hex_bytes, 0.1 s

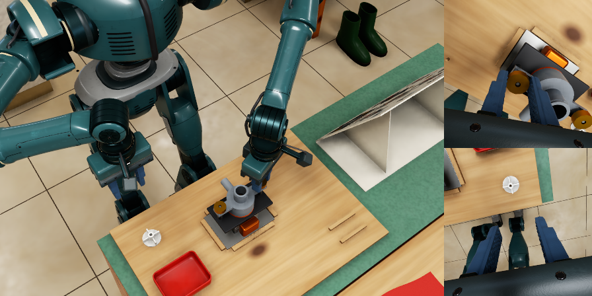R -186 873 534, 0 100 0, -82 0 -57, 44. L 92 969 605, 0 100 0, -57 0 -82, 27. Base. Camera 1103, 0 81 58, 100 0 0

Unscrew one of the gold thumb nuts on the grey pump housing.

8008008008008008009938048047F97FF802557D87800800800
